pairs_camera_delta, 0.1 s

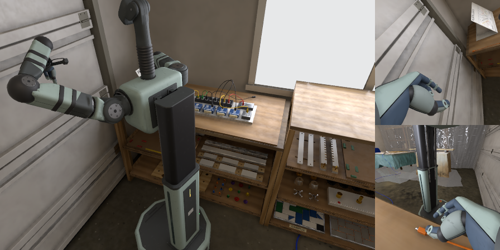R -117 -91 1710, 71 65 25, -37 65 -66, 12, tips 12 22 104, 13 57 105, 6 36 62, -8 34 56. L -621 -196 1150, 3 81 59, 49 50 -71, 11, tips 13 -23 105, 13 -56 105, 5 -36 62, -8 -34 55. Base. Camera 996, -3 -81 -58

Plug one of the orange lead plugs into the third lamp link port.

R: position x=+5 y=+1 z=+5 rotation rx=-4.6 ry=-5.1 rz=+0.9 thumb thumb_x=+1 thumb_y=+0 thumb_z=+0 index index_x=+0 index_y=+0 index_z=+0 middle middle_x=+0 middle_y=+0 middle_z=+0 ring ring_x=+0 ring_y=+0 ring_z=+0 | L: position x=+0 y=+0 z=+0 grip=-1 thumb thumb_x=+0 thumb_y=+1 thumb_z=-1 index index_x=+0 index_y=+0 index_z=+0 middle middle_x=+0 middle_y=+0 middle_z=+0 ring ring_x=+0 ring_y=+0 ring_z=-1 | base forward=+0 left=+0 turn_left=+0.0
